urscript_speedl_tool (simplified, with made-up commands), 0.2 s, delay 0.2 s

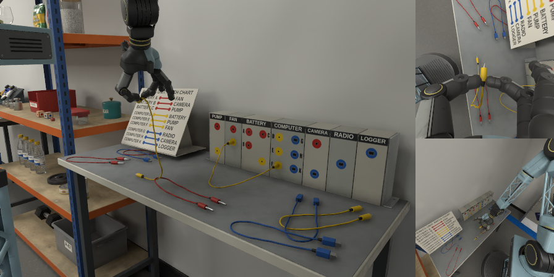R -213 122 1037, -12 89 43, 79 -18 59, 5, tips 0 -18 159, 30 95 176, 0 11 161, -30 94 176. Base. Camera 412, 0 24 97, 100 1 0

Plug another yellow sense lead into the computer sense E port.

speedl(in_tool([0.011, 0.049, -0.087, -0.14, -0.16, 0.25]), a=5)
rq_move(255)
set_thumb([0.000, 0.000, 0.000])
set_index([0.000, 0.000, 0.000])
set_middle([0.000, 0.000, 0.000])
set_ring([0.000, 0.000, 0.000])
set_base([0.000, 0.000, 0.00])
